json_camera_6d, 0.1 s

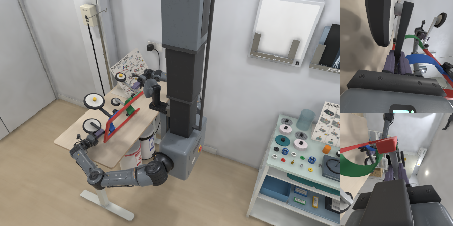R -263 -176 1821, -46 61 -64, 27 -59 -76, 15. L -483 132 1786, 55 -54 64, 28 -60 -75, 15. Base. Camera 2228, -1 -75 -66
{"right": {"position": [-0.263, -0.176, 1.821], "rotation": [0.842, 0.528, -0.109, 0.273, -0.593, -0.757], "gripper": 0.015}, "left": {"position": [-0.483, 0.132, 1.786], "rotation": [-0.787, -0.590, 0.179, 0.282, -0.602, -0.747], "gripper": 0.015}, "base": [0.000, 0.000, 0.000]}

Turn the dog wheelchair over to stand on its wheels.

{"right": {"position": [-0.286, -0.190, 1.813], "rotation": [0.874, 0.431, -0.224, 0.150, -0.678, -0.719], "gripper": 0.000}, "left": {"position": [-0.476, 0.135, 1.771], "rotation": [-0.821, -0.493, 0.287, 0.153, -0.675, -0.722], "gripper": 0.000}, "base": [0.000, 0.000, 0.000]}
